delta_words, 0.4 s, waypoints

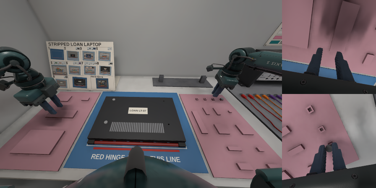R 418 347 400, -1 100 0, 29 0 96, 14. L -365 311 264, 0 100 0, 3 0 100, 28. Base. Head -2 41. Camera 401, 0 66 75, 100 0 0

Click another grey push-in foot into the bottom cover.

R left 143 up 11 near 15 tipaway 0 close 14 L right 0 B500500500
